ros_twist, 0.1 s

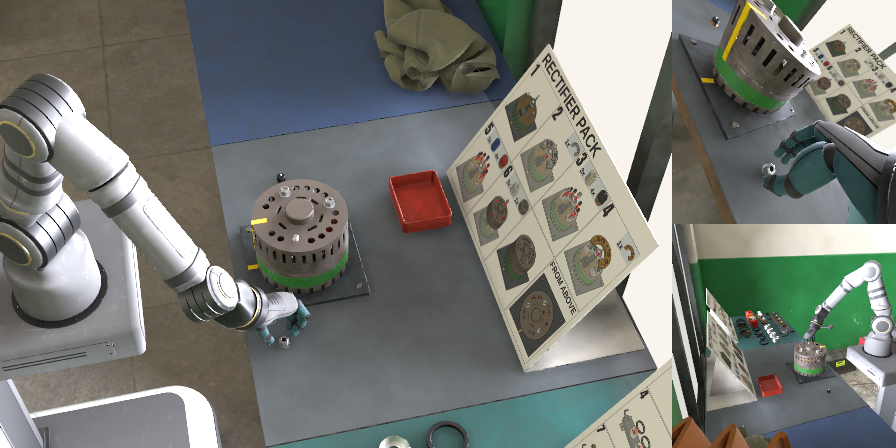R 384 -154 31, 0 -1 -100, 94 34 0, 25, tips 13 21 105, 19 58 105, 5 58 106. Base. Camera 315 -1001 1279, 12 64 -76, 98 -21 -2

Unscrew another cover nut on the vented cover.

twist: {linear: {x: 0.000, y: 0.000, z: 0.000}, angular: {x: 0.00, y: 0.00, z: 0.00}}
gripper: {position: 0.025}
thumb: {thumb_x: 0.000, thumb_y: 0.000, thumb_z: 0.000}
index: {index_x: 0.000, index_y: 0.000, index_z: 0.000}
middle: {middle_x: 0.000, middle_y: 0.000, middle_z: 0.000}
cmd_vel: {linear: {x: 0.000, y: 0.000}, angular: {z: 0.00}}
